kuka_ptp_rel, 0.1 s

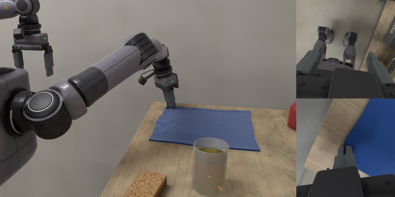R joints -58 143 32 57 -62 69 -124, 578 -473 19, 13 -22 -97, -77 -64 4, 3. L joints 128 -1 -88 79 -53 98 -97, 338 -51 186, 0 0 -100, 0 -100 0, 94. Torso joints 261. Camera -564 -612 426, 93 19 -32, 20 -98 0

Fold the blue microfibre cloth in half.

R: PTP_REL {A1 2.35, A2 -0.24, A3 -0.89, A4 1.40, A5 0.32, A6 1.87, A7 3.45}
R: GRIP(3.6)
L: PTP_REL {A1 -0.03, A2 -0.10, A3 -0.03, A4 -0.13, A5 -0.02, A6 0.02, A7 -0.05}
